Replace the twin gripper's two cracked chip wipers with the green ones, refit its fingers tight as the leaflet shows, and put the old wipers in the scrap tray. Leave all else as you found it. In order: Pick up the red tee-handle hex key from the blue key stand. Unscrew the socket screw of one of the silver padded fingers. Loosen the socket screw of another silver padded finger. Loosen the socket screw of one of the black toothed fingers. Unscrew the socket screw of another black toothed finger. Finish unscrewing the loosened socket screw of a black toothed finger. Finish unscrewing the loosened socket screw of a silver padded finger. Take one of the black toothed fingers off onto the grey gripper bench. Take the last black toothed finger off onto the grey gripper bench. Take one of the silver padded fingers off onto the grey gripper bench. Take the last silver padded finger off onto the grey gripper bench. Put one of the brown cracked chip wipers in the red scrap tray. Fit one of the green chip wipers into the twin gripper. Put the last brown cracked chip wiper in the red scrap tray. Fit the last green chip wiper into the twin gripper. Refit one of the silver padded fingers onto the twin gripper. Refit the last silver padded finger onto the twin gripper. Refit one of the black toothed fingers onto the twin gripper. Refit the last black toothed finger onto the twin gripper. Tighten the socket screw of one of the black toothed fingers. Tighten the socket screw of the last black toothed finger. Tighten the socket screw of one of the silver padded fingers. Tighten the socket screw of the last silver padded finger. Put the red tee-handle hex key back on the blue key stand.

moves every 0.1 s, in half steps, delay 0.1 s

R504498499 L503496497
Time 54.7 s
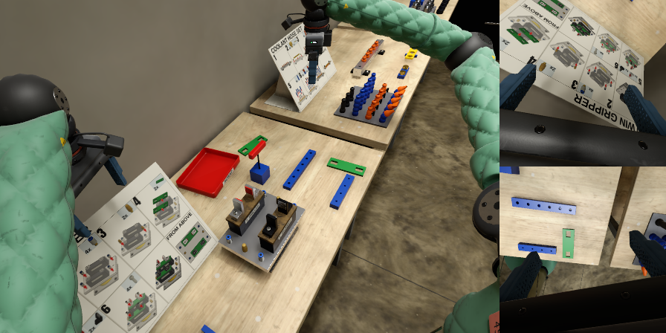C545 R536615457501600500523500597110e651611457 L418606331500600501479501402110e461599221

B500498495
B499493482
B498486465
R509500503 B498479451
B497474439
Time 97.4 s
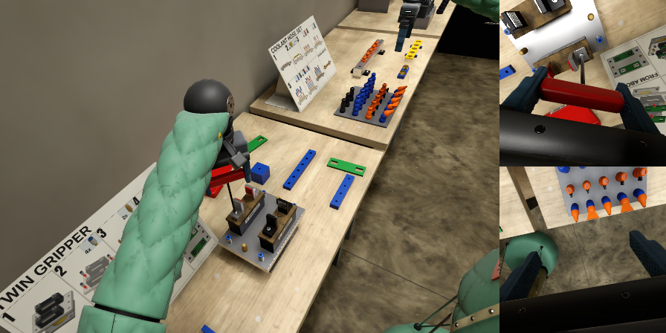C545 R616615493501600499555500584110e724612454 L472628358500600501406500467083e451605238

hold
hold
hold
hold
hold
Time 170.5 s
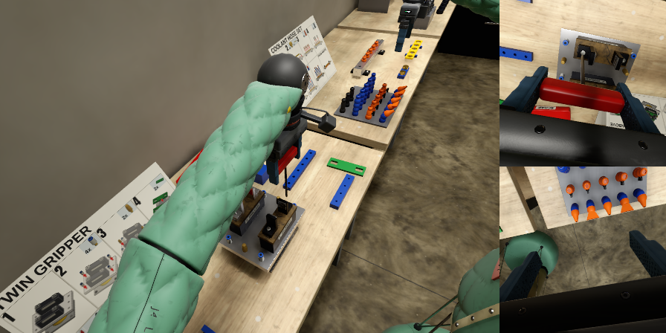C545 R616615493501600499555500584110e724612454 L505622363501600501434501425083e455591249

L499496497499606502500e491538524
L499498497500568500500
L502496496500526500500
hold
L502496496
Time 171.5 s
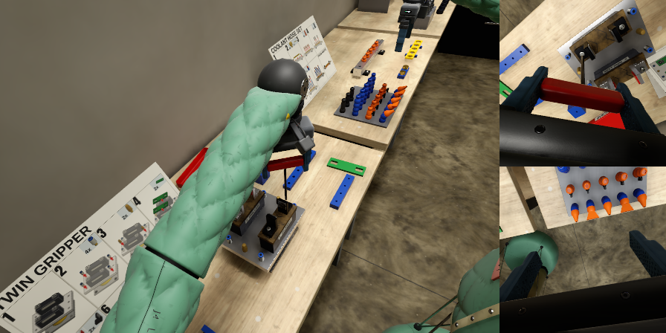C545 R616615493501600499555500584110e724612454 L505625363500600500401500486083e453600252

L502508496500514500500
L502506496
L501504498
L499504497
L499502497
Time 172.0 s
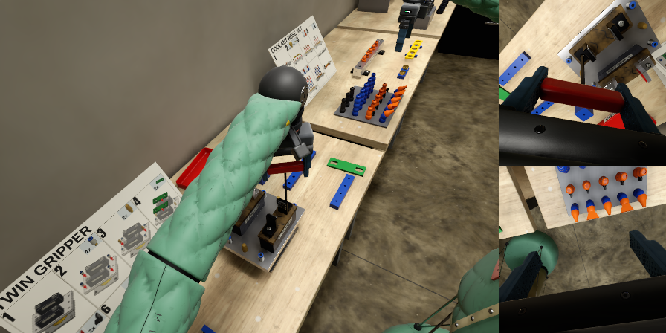C545 R616615493501600499555500584110e724612454 L505628363500600500400500494083e452603253

hold
hold
L502498496
L504498497503492499500
L503498499503454499500e503486499
L502498496500412500500
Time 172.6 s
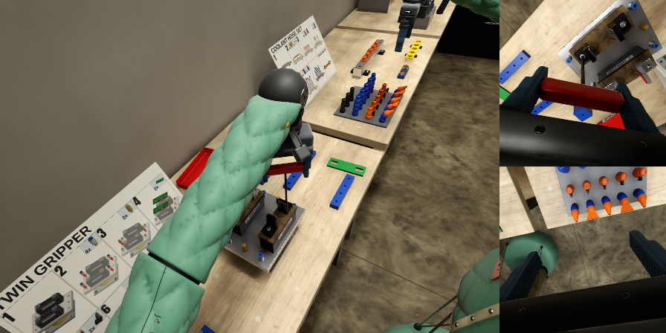C545 R616615493501600499555500584110e724612454 L505628363501600501401501489083e452604252

L502496496500392500500e509462495
L502496496500390500500
L501496498501388498500e511464496
L501498498501384498500
L501496498500384500500e512462497
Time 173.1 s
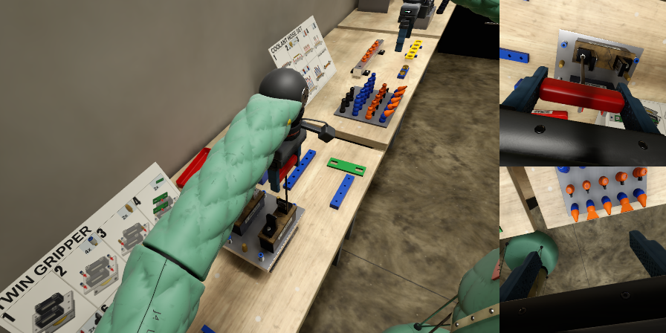C545 R616615493501600499555500584110e724612454 L505628363500600501454501411083e454594249

L502496496500388500500
L501496498500386500500e514460498
L500498496500388500500
L500496496502386501500e517458497
L500496496502384501500
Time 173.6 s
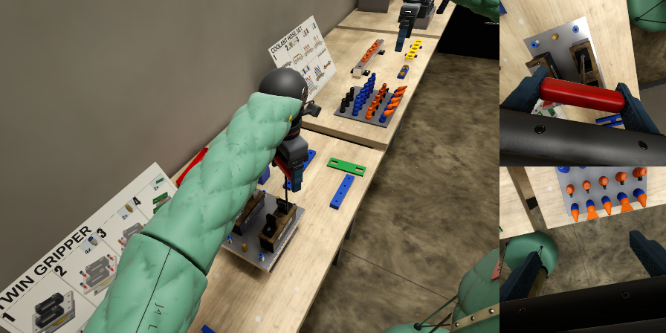C545 R616615493501600499555500584110e724612454 L505628363500600500553500415083e458584246

L501496498500388500500e518458500
L501498498500388500500
L501496498500386500500e523454502
L500496496500388500500
L500496496502384501500
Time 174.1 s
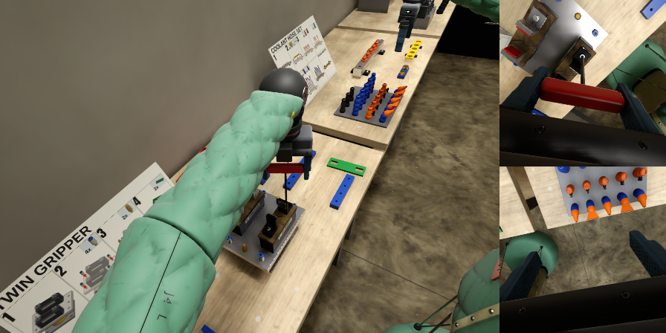C545 R616615493501600499555500584110e724612454 L505628363500600500600500502083e463572244

L502496496502386501500e527452504
L501496498500388500500
L501496498500386500500e533448509
L502498496500388500500
L502496496500386500500e538446509
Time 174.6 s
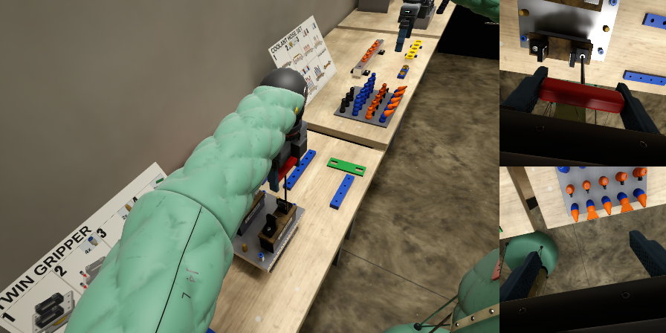C545 R616615493501600499555500584110e724612454 L505628363500600499549501587083e471559242

L500496496500388500500
L499494497500388500500e545444512
L499496497500388500500
L499494497500394500500
L499492497500440500500
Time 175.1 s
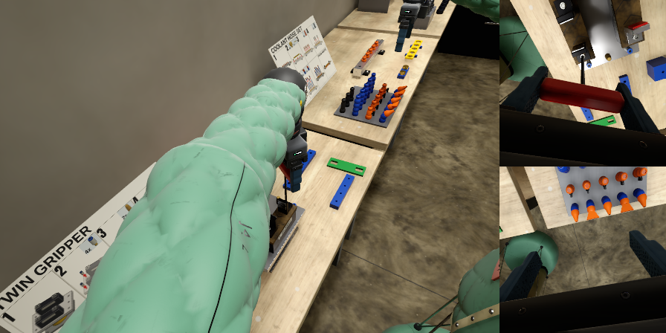C545 R616615493501600499555500584110e724612454 L505628363501600499451501587083e483544242

L500488500502490501500
L499472497500522500500
L500458496500540500500
L502468496500570500500e473528505
L504486497500598500500e457546511
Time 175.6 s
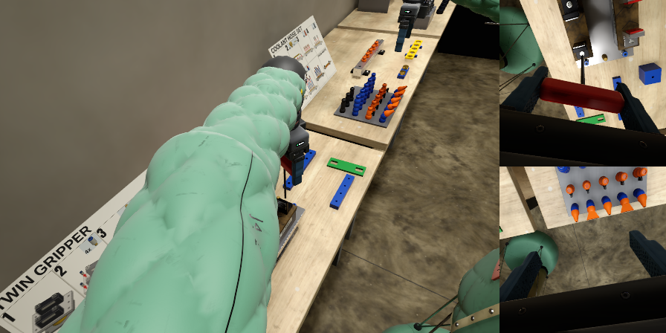C545 R616615493501600499555500584110e724612454 L505622363501600500455501590083e485541240

L502498496500612500500e449560514
L500500496500612500500
L500500496500614500500
L502498496500614500500e459556516
L502498496500614500500
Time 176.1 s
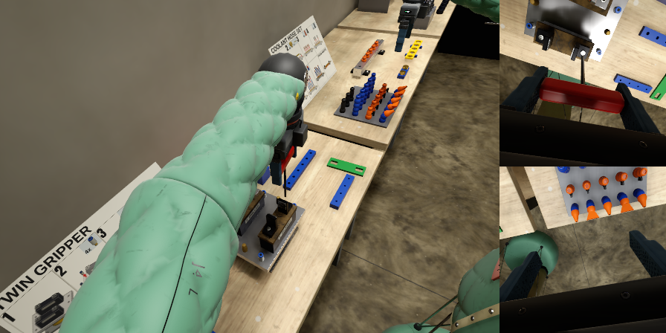C545 R616615493501600499555500584110e724612454 L504622363500600499552501585083e473555241

L504496497500614500500e466554517
L502498496500614500500
L500500496500616500500e469554519
L500500496501614498500
L501500498501612498500e475550521
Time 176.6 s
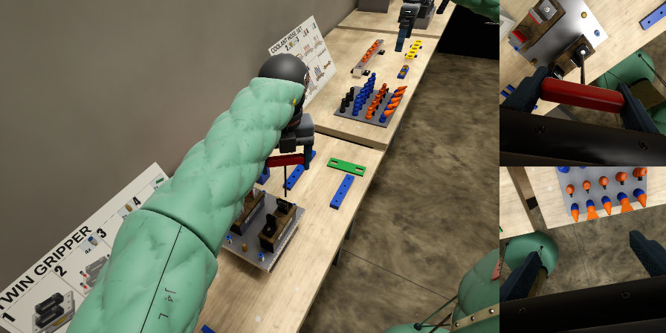C545 R616615493501600499555500584110e724612454 L505622363499600499600501498083e465569243

L503500499500616500500
L503498499500614500500
L502498496500612500500e479548521
L500498496500612500500
L500496496502614501500e484544521
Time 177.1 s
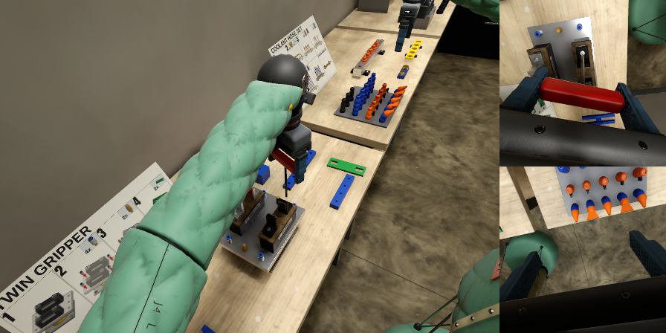C545 R616615493501600499555500584110e724612454 L505622363499600501549501413083e459581246

L500498496500614500500
L499498497500614500500e485546526
L501498498500614500500
L501498498500612500500e488542525
L502498496500616500500
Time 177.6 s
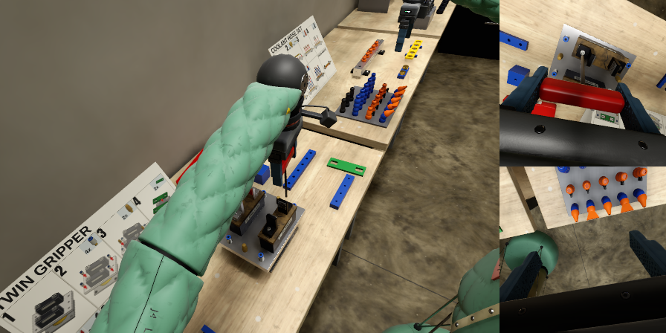C545 R616615493501600499555500584110e724612454 L505622363501600501450501413083e455593249

L502496496499614502500e491540524
L501496498500604500500
L501496498500568500500
hold
L502496496
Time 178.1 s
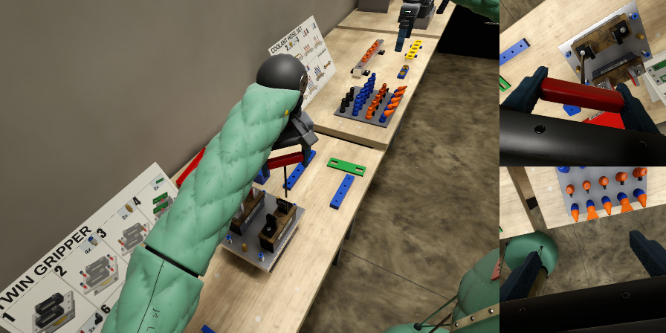C545 R616615493501600499555500584110e724612454 L505622363501600500403501477083e452602253

hold
hold
hold
L501508498502510501500e503488499
L501518498502520501500e505478494
L500518496500524500500e502490496
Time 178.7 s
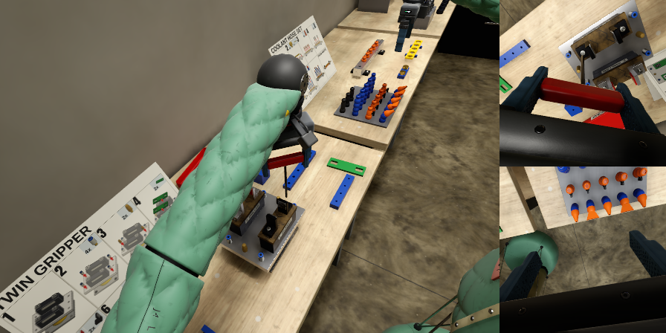C545 R616615493501600499555500584110e724612454 L505623363501600501402501480083e453601253

L499514497500522500500
L499508497500514500500
L499504497
L500504496
L500506496
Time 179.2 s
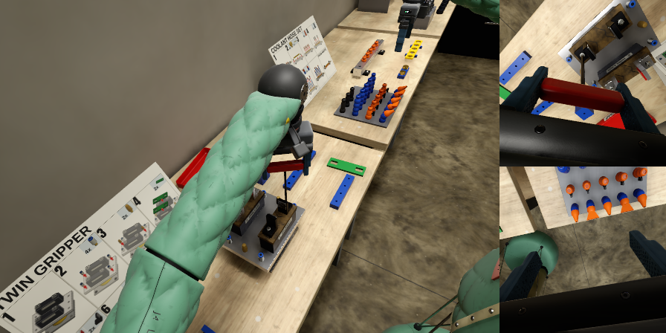C545 R616615493501600499555500584110e724612454 L505627363501600500400501495083e453600252

L500504496
hold
hold
hold
L504498497500456500500
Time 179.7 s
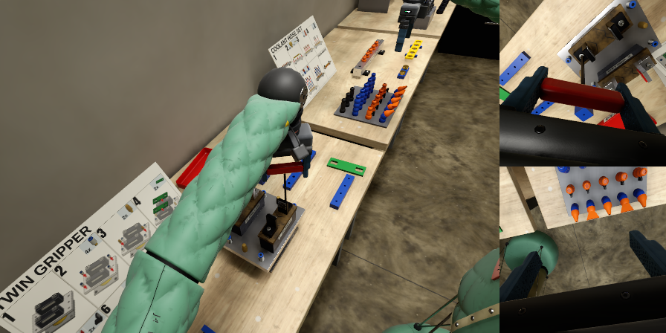C545 R616615493501600499555500584110e724612454 L505628363501600500400501495083e452601251

L504498497500410500500e507472499
L502496496502388501500
L500494496502386501500e511462492
L500496496501386498500
L501496498501388498500e512464497
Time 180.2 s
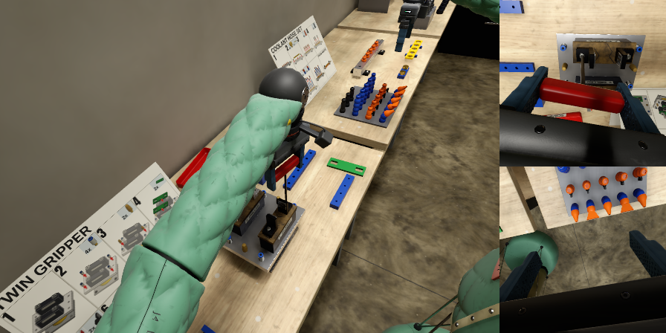C545 R616615493501600499555500584110e724612454 L505628363500600501437501423083e454594249

L501498498500386500500
L501496498500386500500e514460498
L502496496500384500500
L502494496502386501500e516458499
L501496498502384501500
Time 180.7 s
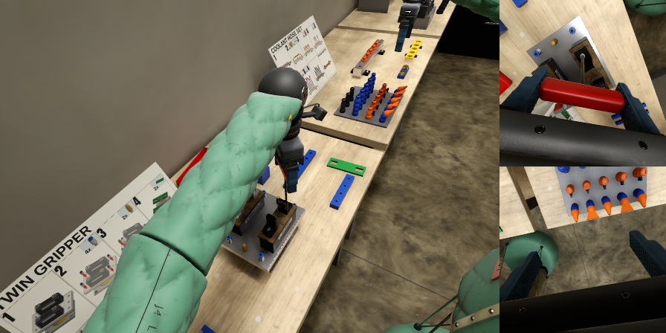C545 R616615493501600499555500584110e724612454 L505628363500600500534500406083e458583246

L501496498500386500500e520456500
L503498499501388498500
L501496498500386500500e523454502
L502496496500388500500
L500496496502386501500e526452501
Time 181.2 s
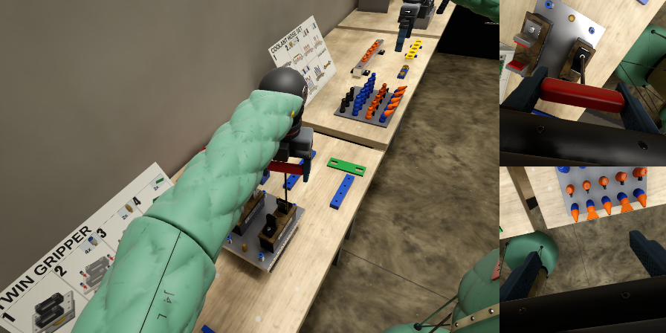C545 R616615493501600499555500584110e724612454 L505628364499600500598500481083e463572244

L500498496502386501500
L499496497500386500500e530452507
L502498496500386500500
L500496496500386500500e536446508
L500496496500386500500
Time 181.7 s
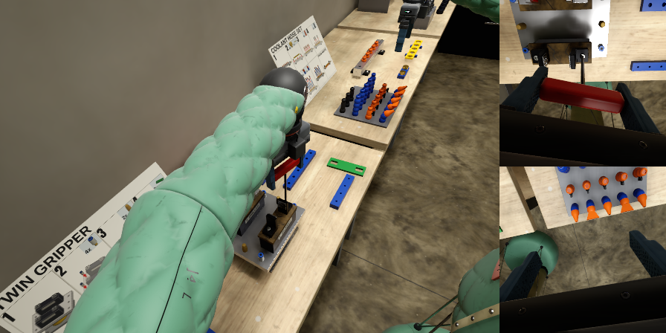C545 R616615493501600499555500584110e724612454 L505628363500600499565501576083e471558242

L501496498500388500500
L503496499500384500500e546444515
L503496499500388500500
L502496496500388500500
L500496496500396500500e553446518
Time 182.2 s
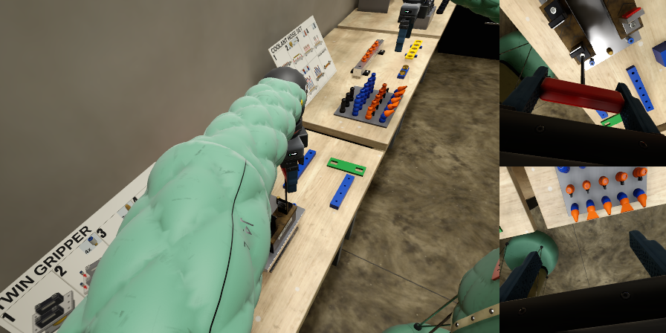C545 R616615493501600499555500584110e724612454 L505628363501600499469501595083e483543242

L498492495500440500500
L499486497500490500500
L499472497500522500500
L498460499500540500500
L503468499502570501500
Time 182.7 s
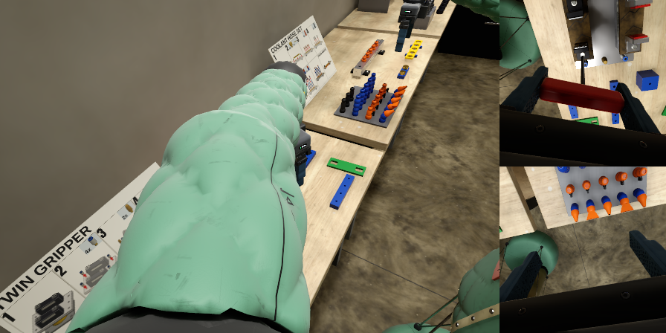C545 R616615493501600499555500584110e724612454 L505624363501600500446501584083e489537242

L504490497500598500500
L500500496500610500500e444562511
L497500496500614500500
L500498496500616500500e452560513
L502498496500616500500
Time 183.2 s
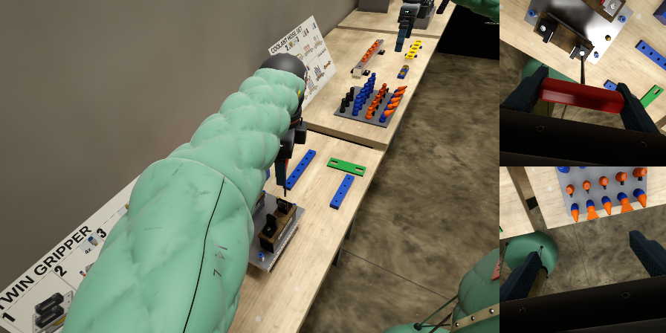C545 R616615493501600499555500584110e724612454 L504622363500600499533501595083e478549240

L502498496500614500500e459556516
L502498496500614500500
L502498496500614500500e466554517
L502498496500612500500
L502496496500616500500e469554519
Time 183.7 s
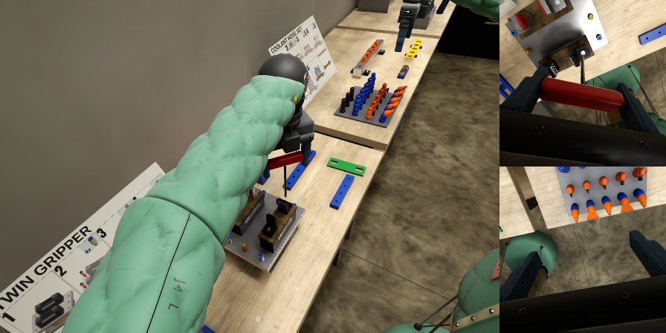C545 R616615493501600499555500584110e724612454 L505622363499600499598501519083e468563242

L500498496500614500500
L500498496500612500500e474550519
L500498496500614500500
L501496498500614500500e477548520
L501498498500612500500
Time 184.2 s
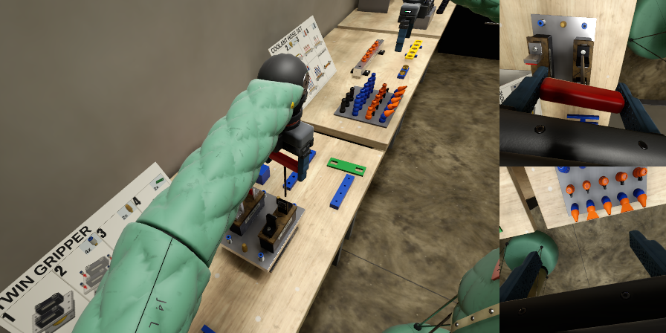C545 R616615493501600499555500584110e724612454 L505622363499600501567501425083e461576244

L501496498500614500500e482546525
L502498496500616500500
L502498496500614500500e484546524
L502498496500614500500
L500498496500614500500e486544524
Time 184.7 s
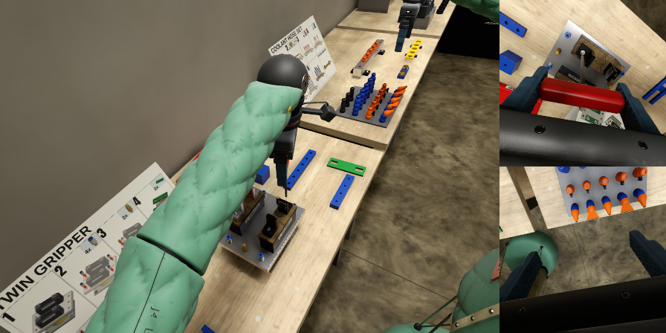C545 R616615493501600499555500584110e724612454 L505622363500600501469501405083e456588248

L499498497499612502500
L499498497499614502500e490540526
L502498496500606500500
L502496496500568500500
hold
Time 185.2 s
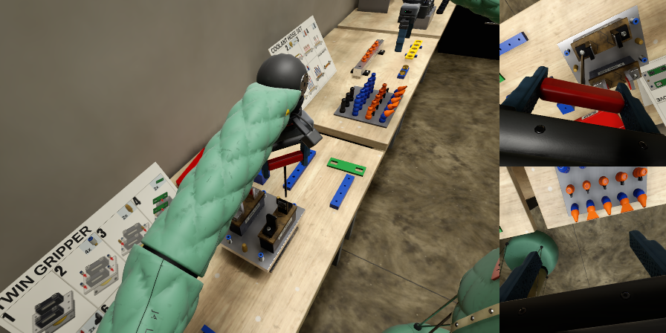C545 R616615493501600499555500584110e724612454 L505622363501600501404501473083e453599252

hold
hold
L501510498500510500500e502492501
L500520500500520500500e504482495
L501518498500524500500e502492501
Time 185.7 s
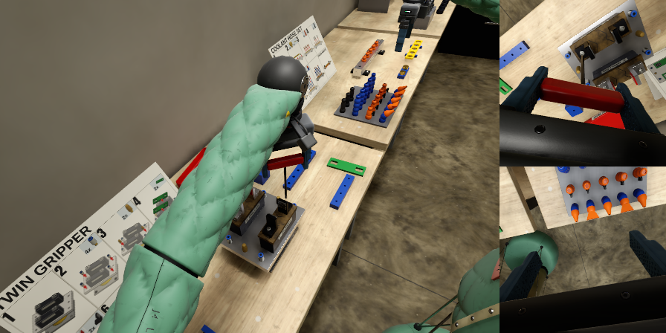C545 R616615493501600499555500584110e724612454 L505624363501600500402501481083e453599252

L501514498500522500500e497508505
L499508497500514500500
L499506497
L502504496
L502506496
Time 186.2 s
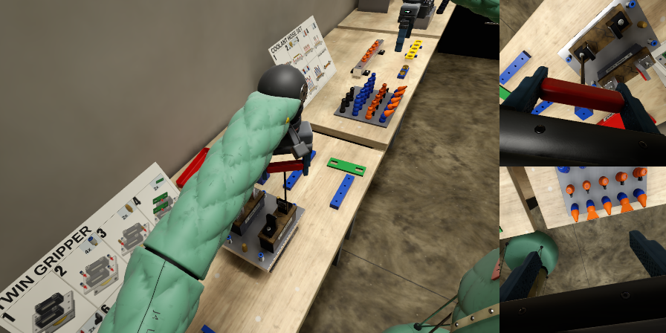C545 R616615493501600499555500584110e724612454 L505627363501600500400501494083e453598251

hold
hold
hold
L502498496500458500500
L501498498500414500500e507474499
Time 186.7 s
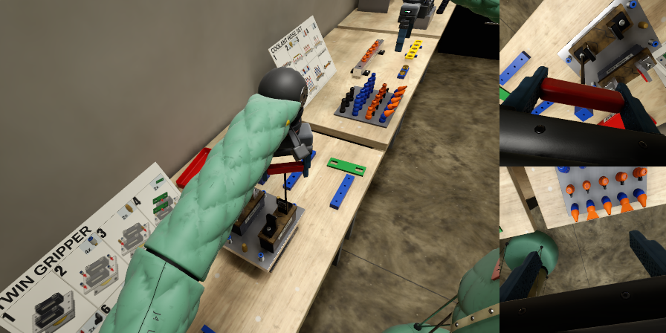C545 R616615493501600499555500584110e724612454 L505628363501600500400501491083e453599251

L501498498502396501500
L502498496502394501500e510466493
L502498496501392498500
L500496496501392498500e512464497
L500498496500392500500
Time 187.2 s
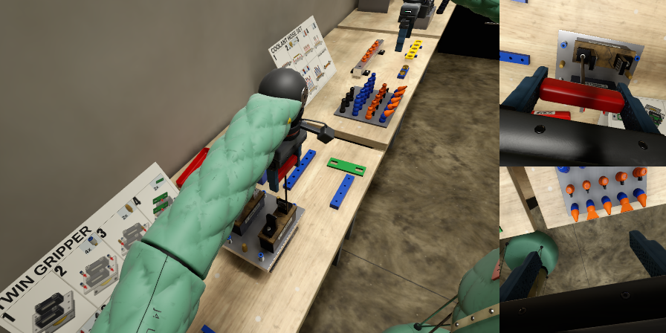C545 R616615493501600499555500584110e724612454 L505628363500600501449501414083e455590248

L502496496502392501500e514462498
L501496498502392501500
L501496498500392500500e516460499
L502496496500392500500
L502496496502392501500e520460500
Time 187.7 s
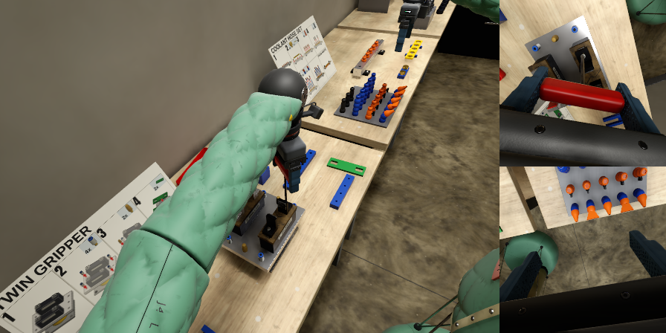C545 R616615493501600499555500584110e724612454 L505628363499600500544500410083e459580245

L502496496502392501500
L502496496501394498500e521458503
L502496496501392498500
L499496497500392500500e525454503
L501496498500394500500
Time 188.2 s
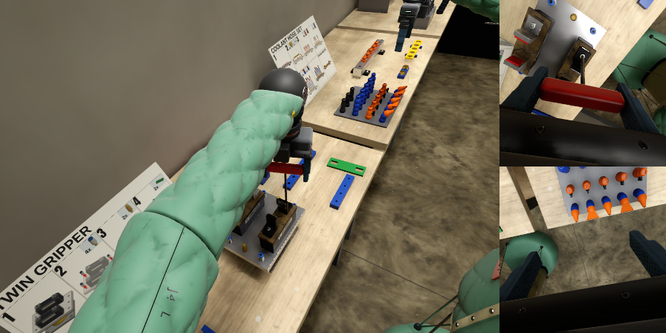C545 R616615493501600499555500584110e724612454 L505628363500600500599500486083e465568243

L501494498500392500500e530452507
L501496498500392500500
L499496497500390500500
L502498496500390500500e537450511
L502496496500392500500
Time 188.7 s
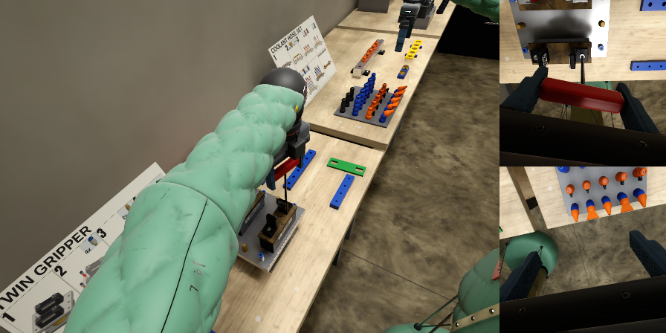C545 R616615493501600499555500584110e724612454 L505628363500600499567500574083e473556242

L502496496500392500500
L501496498500394500500e545446517
L499496497499394502500
L501496498499400502500
L502498496500436500500
